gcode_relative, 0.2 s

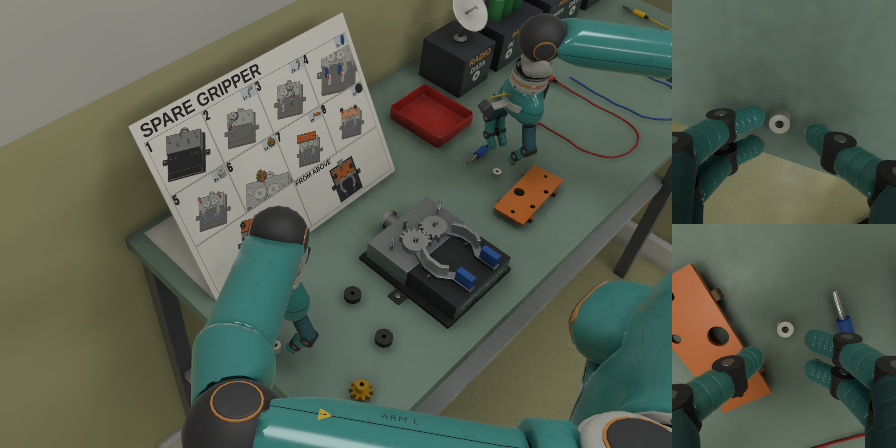R 502 -317 73, 4 -1 -100, 95 -30 4, 27, tips 0 -23 146, 12 22 147, -12 21 147. L 508 220 35, 4 1 -100, -95 -31 -4, 27, tips 0 23 145, 12 -21 147, -12 -21 147. Base. Camera 79 566 915, 45 -48 -75, -71 -71 3

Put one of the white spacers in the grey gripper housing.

T1 G91 G1 X0.0 Y0.0 Z0.0 A0.0 B0.0 C0.0 S27.0
T2 G91 G1 X0.2 Y-0.3 Z-13.2 A0.0 B0.0 C0.0 S26.9
